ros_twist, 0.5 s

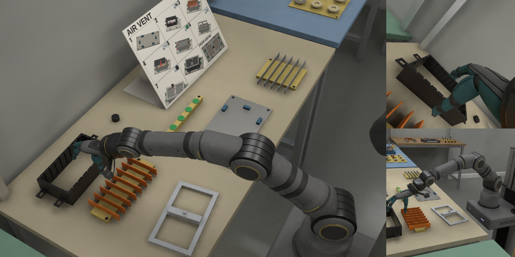R 710 134 944, 29 1 -96, 95 4 29, 78, tips 13 -7 104, 20 82 105, 5 85 105. Base. Camera 23 696 1922, 36 -60 -71, -86 -50 -2

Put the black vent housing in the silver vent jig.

twist: {linear: {x: 0.002, y: -0.003, z: -0.067}, angular: {x: 0.00, y: 0.00, z: 0.00}}
gripper: {position: 0.034}
thumb: {thumb_x: 0.000, thumb_y: 0.036, thumb_z: 0.001}
index: {index_x: 0.000, index_y: -0.034, index_z: 0.001}
middle: {middle_x: 0.000, middle_y: -0.038, middle_z: 0.000}
cmd_vel: {linear: {x: 0.000, y: 0.000}, angular: {z: 0.000}}
